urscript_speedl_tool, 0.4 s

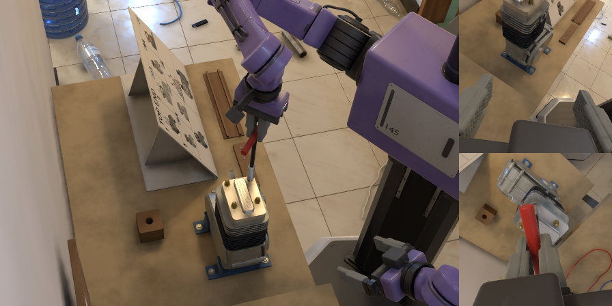R 107 1139 901, -1 100 0, 89 0 -45, 13. L 313 1227 664, -53 59 61, 75 0 66, 94. Base. Camera 1592, 4 80 60, 100 -5 0

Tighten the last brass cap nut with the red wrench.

speedl(in_tool([-0.002, 0.006, 0.001, 0.01, 0.01, 1.34]), a=5) # right
rq_move(241) # right
speedl(in_tool([0.000, 0.000, 0.000, 0.00, 0.00, 0.00]), a=5) # left
rq_move(0) # left
set_base([0.000, 0.000, 0.000])
